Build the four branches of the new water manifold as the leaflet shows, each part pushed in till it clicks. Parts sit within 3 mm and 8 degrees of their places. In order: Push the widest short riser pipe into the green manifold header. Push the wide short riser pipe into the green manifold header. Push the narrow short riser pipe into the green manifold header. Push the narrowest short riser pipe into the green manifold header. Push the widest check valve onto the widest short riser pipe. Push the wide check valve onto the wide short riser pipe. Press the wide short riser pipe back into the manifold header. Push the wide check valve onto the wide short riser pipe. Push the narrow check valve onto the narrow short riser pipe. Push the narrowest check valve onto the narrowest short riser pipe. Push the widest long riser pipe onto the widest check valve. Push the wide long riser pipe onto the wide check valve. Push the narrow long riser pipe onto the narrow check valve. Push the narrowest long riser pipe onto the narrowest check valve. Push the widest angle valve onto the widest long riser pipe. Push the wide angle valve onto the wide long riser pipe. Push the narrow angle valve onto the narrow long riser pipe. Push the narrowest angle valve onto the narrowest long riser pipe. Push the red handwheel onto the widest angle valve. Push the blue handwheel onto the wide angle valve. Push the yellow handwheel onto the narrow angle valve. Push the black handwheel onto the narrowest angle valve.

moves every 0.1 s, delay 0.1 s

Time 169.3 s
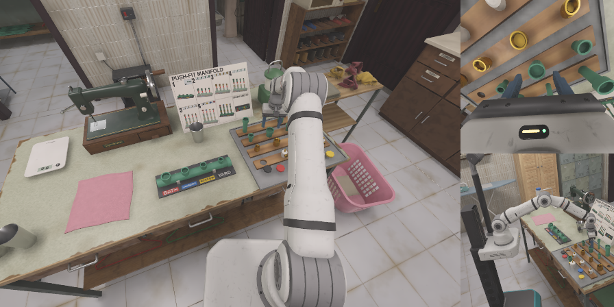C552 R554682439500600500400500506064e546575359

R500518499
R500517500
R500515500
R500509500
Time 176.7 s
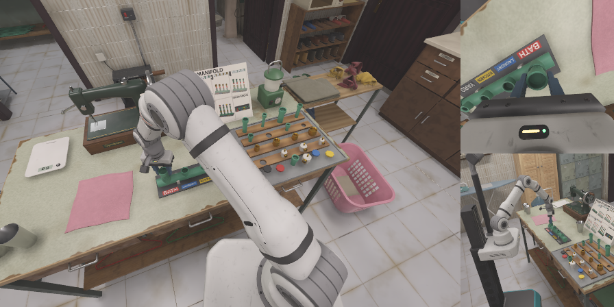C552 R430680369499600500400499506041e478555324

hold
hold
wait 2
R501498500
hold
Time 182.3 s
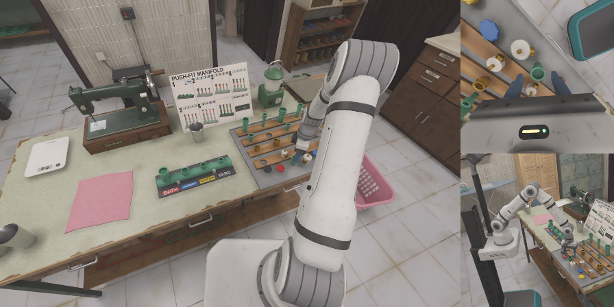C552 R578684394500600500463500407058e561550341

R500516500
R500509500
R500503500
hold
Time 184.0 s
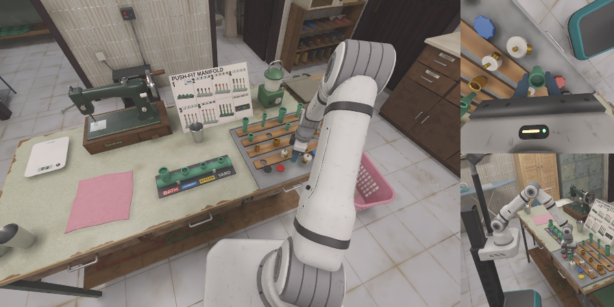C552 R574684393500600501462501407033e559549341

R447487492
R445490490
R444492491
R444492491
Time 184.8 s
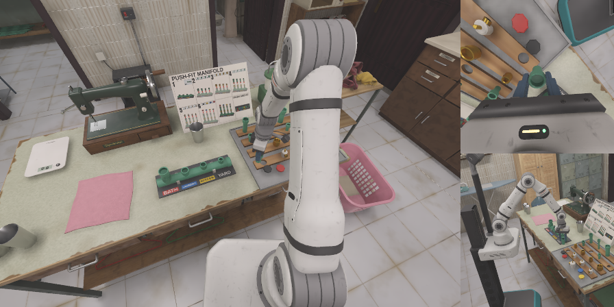C552 R530675387500600500463500407033e533539334

R444493491
R444492492
R444492492
R444493492
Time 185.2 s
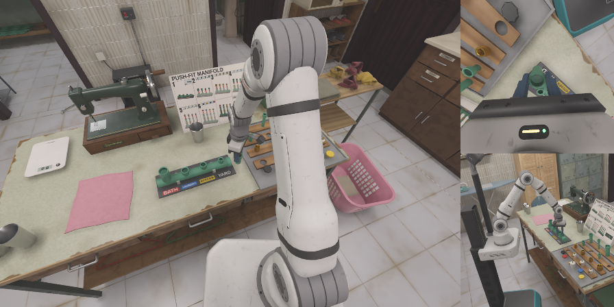C552 R506672383500600500463500407033e520537330

R444493492
R444493491
R444493491
R443494491
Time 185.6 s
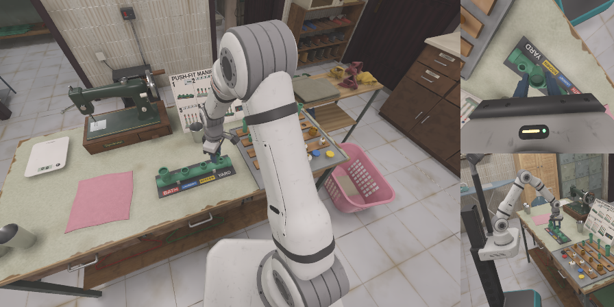C552 R483669380500600500463500407033e509538326

R444496492
R447500492
R453505493
R468512496
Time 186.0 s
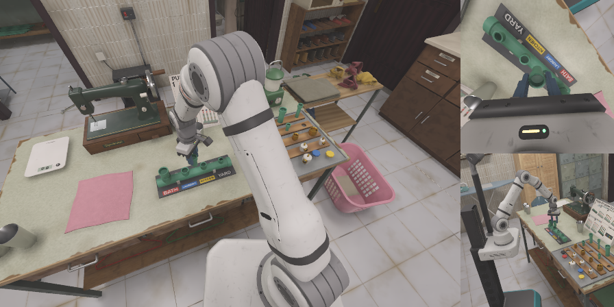C552 R460668376500600500463500407033e497541323

R483516498
R494512499
hold
hold
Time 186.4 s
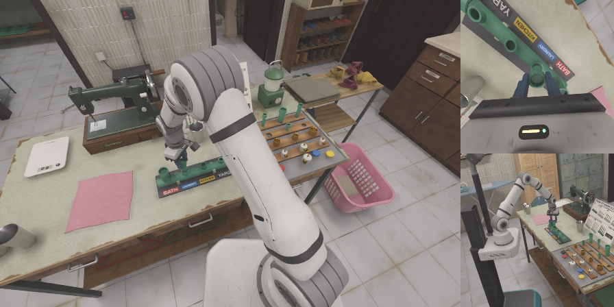C552 R451673375500600500463500407033e491546324

hold
hold
hold
R501501500
R501503501
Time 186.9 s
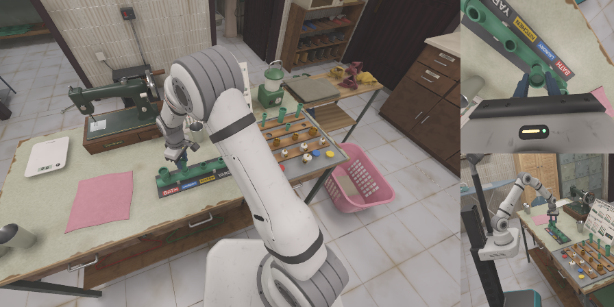C552 R451673375500600500463500407033e491546324

R501505501
R500506501
R500505501
R500505500
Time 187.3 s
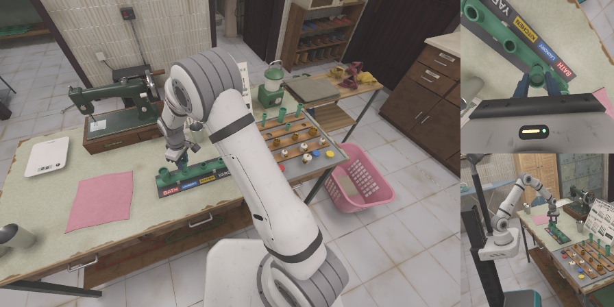C552 R451675376500600500463500407033e491547325

R500505500
R500506500
R500506500
R501507500
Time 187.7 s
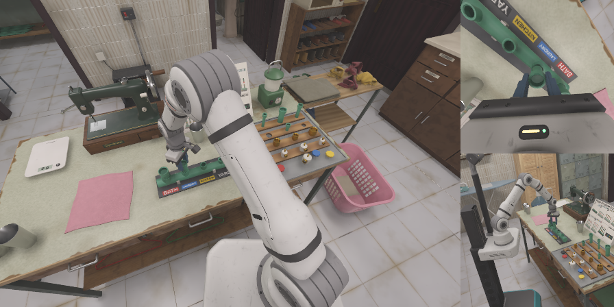C552 R451676376500600500463500407033e490548326

R501510500
R501512500
R500500501
hold
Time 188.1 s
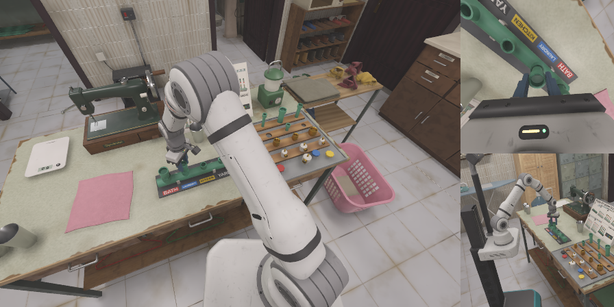C552 R451679376499600500463500407033e490549327

hold
R501499501
hold
hold
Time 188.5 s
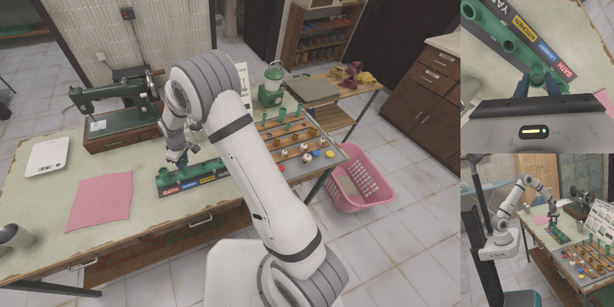C552 R451676376500600500463499407033e490549326

R501494500
R501489500
R501490500501500500500
R500495499
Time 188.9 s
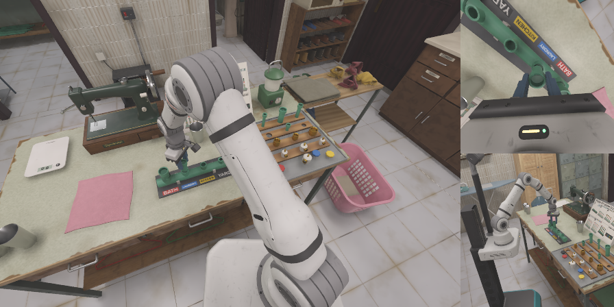C552 R451674376500600500463500407033e491547325

hold
hold
R500500500
R500502500
R500505500
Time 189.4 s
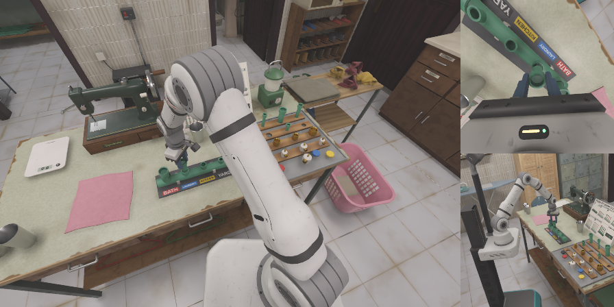C552 R451673376500600501463500407033e491546325

R500506499
R499506499
R499505500
R500505501
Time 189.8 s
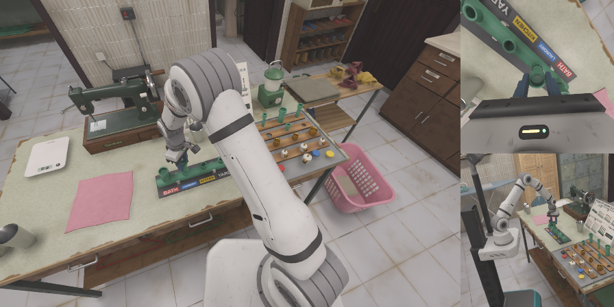C552 R451676375500600501463500407033e490548325

R501505500
R501506500
R501508500
R501507500
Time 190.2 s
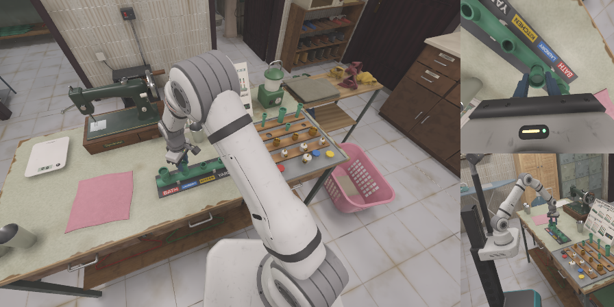C552 R451678376499600501463500407033e490549326

R501505500
R501505500
R501506500
R501508500
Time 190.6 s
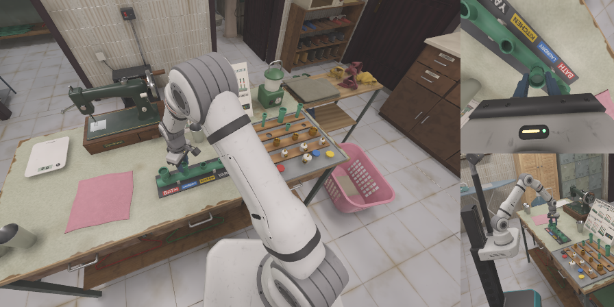C552 R450679376499600501463500407033e489550327

R501510500
R501513500
R501515500
R501516500
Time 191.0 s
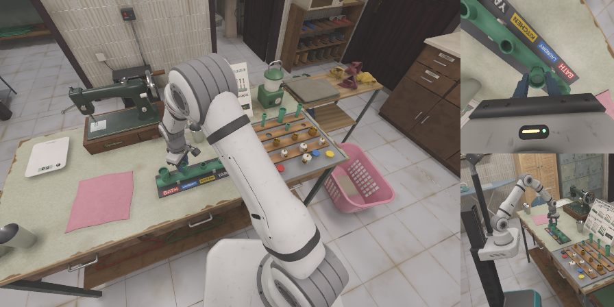C551 R450680376499600501463501407034e489550328

R499501501
R500499501
hold
R500498501
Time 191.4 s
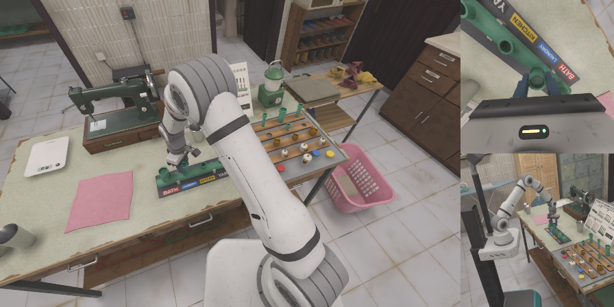C552 R451681375500600501463500407033e489551327

hold
hold
R501498500
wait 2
R500500500
hold
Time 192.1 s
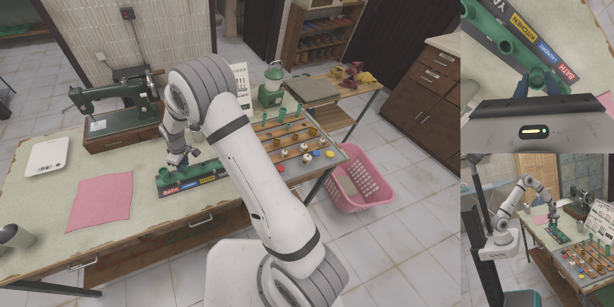C552 R451681375500600501463500407033e489551327

hold
hold
R500500500500500500514
R500500500500500500510
hold
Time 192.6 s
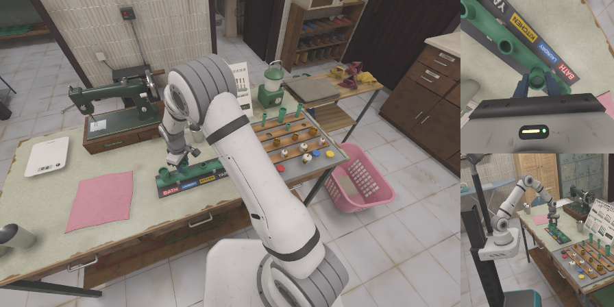C552 R450681375500600501463500407035e489551327

hold
R501495500500500500510
R501483500
R503473501
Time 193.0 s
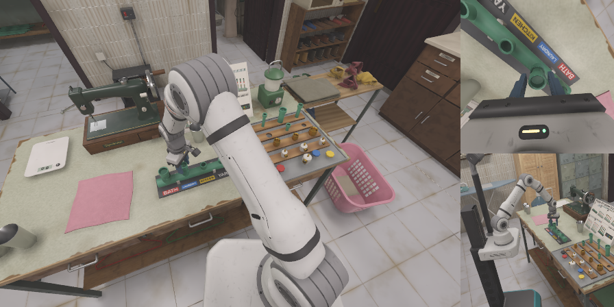C552 R451680375500600501463500407043e489550327

R509472506499502500500
R519478513499504500500
R531487522500507500500
R540493528500509500500
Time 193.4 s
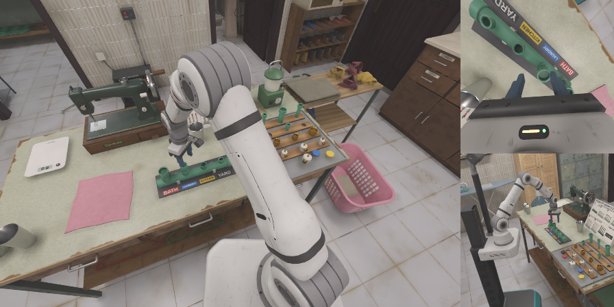C552 R456669379500600500460500409053e494545325

R544498531500510500500
R545501532500511499500
R545503531500511499500
R544502531500510500500
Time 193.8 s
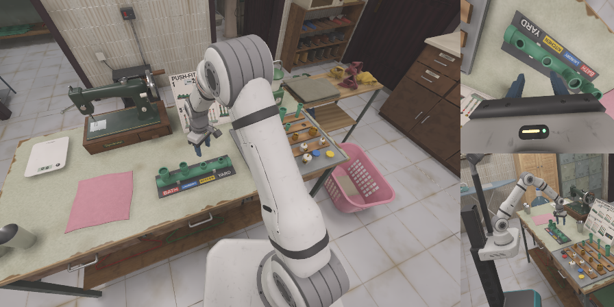C552 R474669392500600500446500416053e504544331

R544502532500510500500
R545503532500511499500
R544503532500511499500
R544502531501510500500
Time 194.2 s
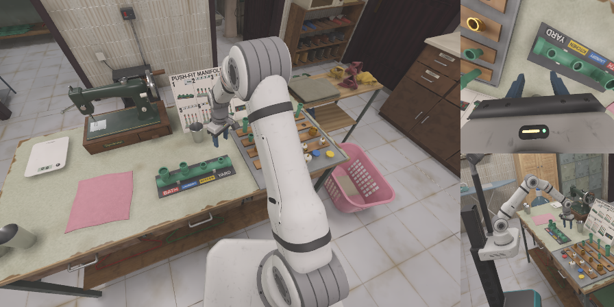C552 R493670405500600499434500425053e513548338

R545503531501510500500
R545503531500510499500
R544505531500511499500
R542507531500510500500
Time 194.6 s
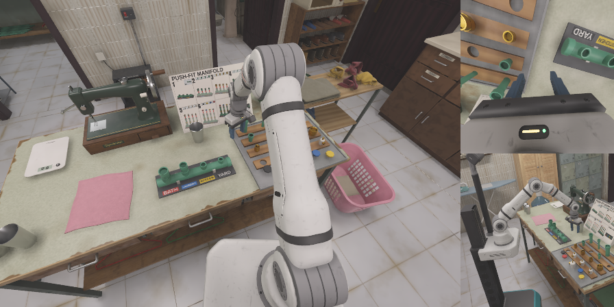C552 R512671418500600499424500435053e523553345

R540510528501509500500
R533514523501508500500
R521517514500505499500
R510516507
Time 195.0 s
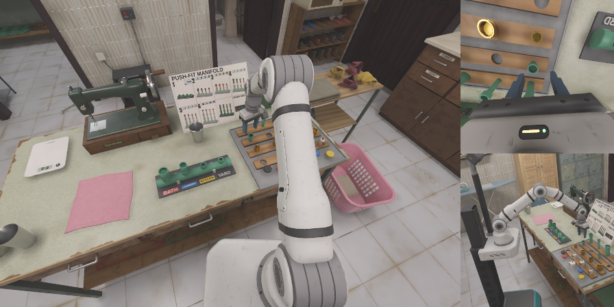C552 R527676428500600500416500445053e531561352

R503509503
R501502501501501500500
hold
hold
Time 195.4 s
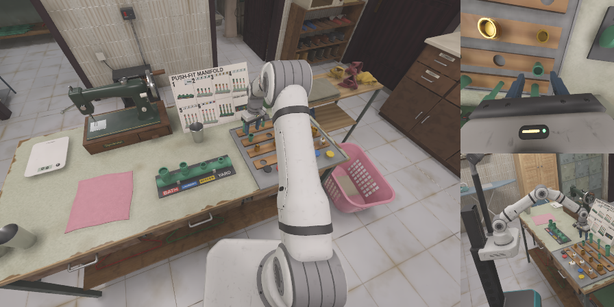C552 R529679429500600500416500446053e532565354

hold
R499506500
R498512500
R498515500
R499515500500499501500
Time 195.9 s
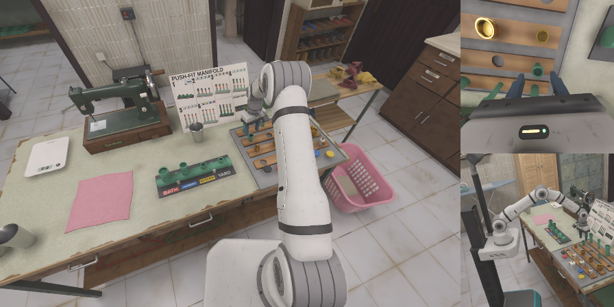C552 R528682429500600500415500447053e532566355

R500515500
R500514500500500500500
R500514500
R500512500
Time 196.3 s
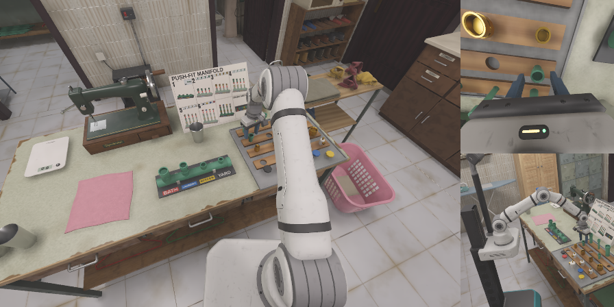C552 R528688430500600500416500446053e532570357

R500507500
hold
hold
R500500499500500500465
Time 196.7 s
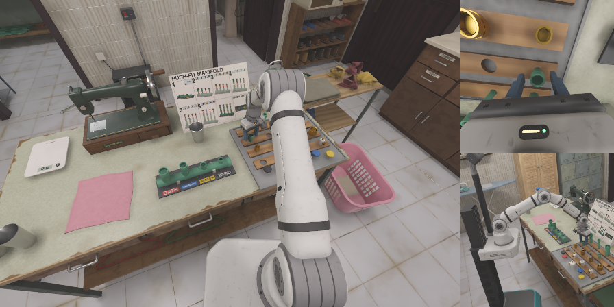C552 R528691430500600500416500446053e532572358

hold
hold
hold
hold
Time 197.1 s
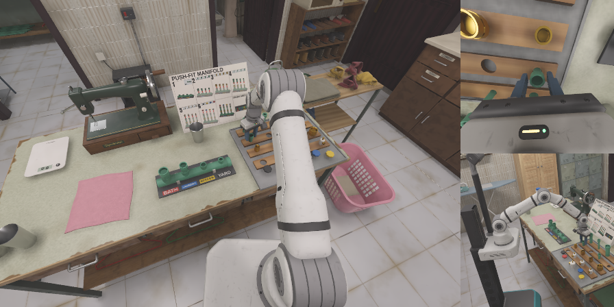C552 R528691429500600500416500446035e532572358

hold
hold
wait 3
R500487500
R499474499
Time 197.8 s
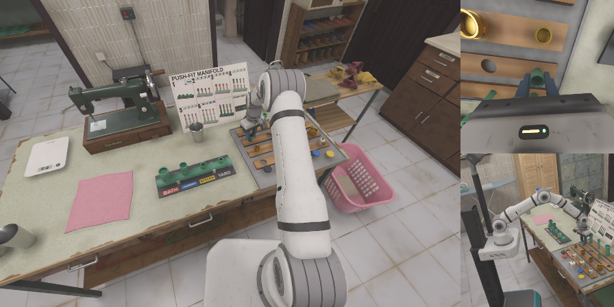C552 R528691429500600500416500446028e532572358

R493466495
R486469488
R474475478
R464480470
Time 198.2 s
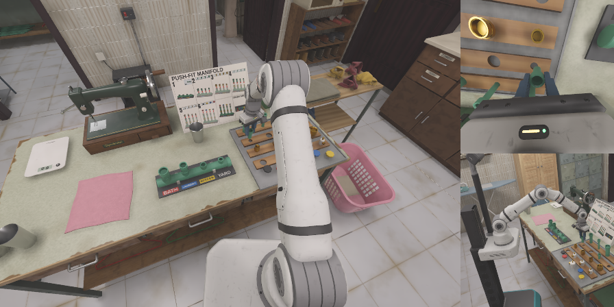C552 R525680427500600500416500446028e531564353

R458485465
R457488464
R457491464
R456491464
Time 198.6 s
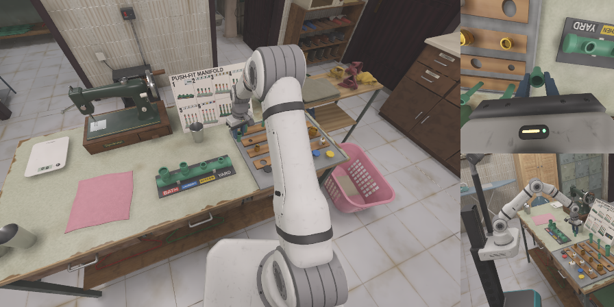C552 R509673414500600500416500446028e522553345

R456491464
R457491464
R457493464
R457495465
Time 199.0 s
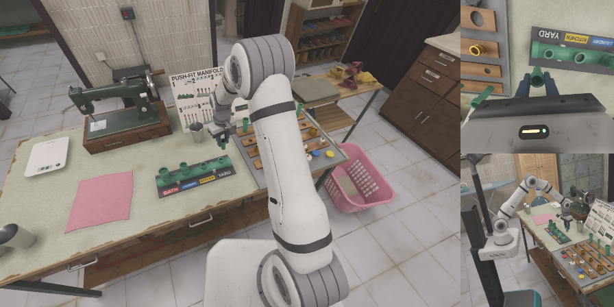C552 R491670400500600500416500446028e513545336

R459499467
R464504470
R475511479
R487515489
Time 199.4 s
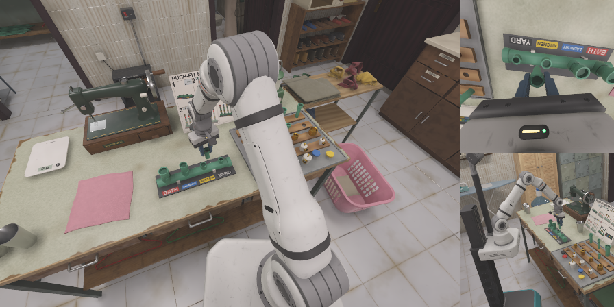C552 R474669386500600500416500446028e504543329

R496512496
R499504499500501500500
hold
R500499500
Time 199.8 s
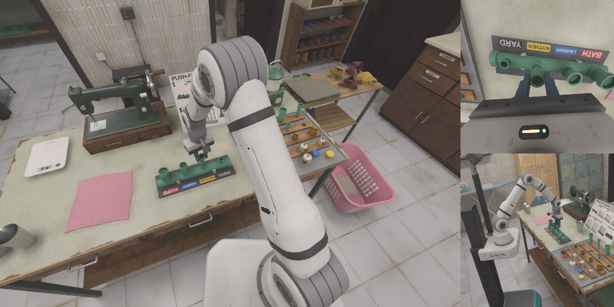C552 R470674383500600500416500446028e501544329

hold
R501503501
R501504501
R500506501
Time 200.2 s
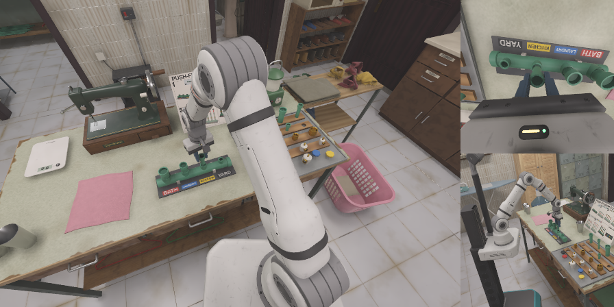C552 R470674383500600500415500447028e501545330

R500505500
R500505500
R500505500
R500506500
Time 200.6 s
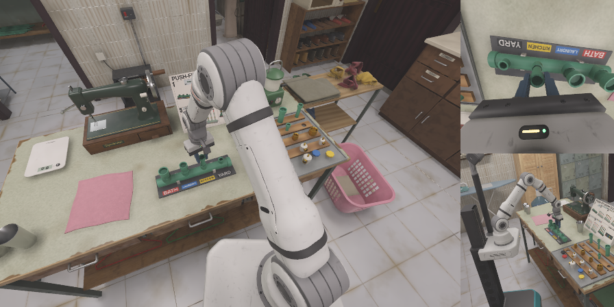C552 R470676383500600500415500447028e500546331

R500506500
R500507500
R500508500
R500505500
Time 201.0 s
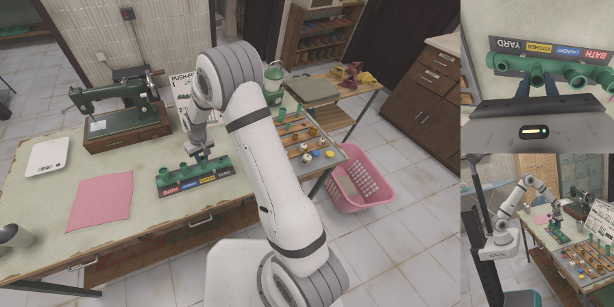C552 R470678383500600500415500447028e500547332

R500505500
R500506500
R500507500
R500509500
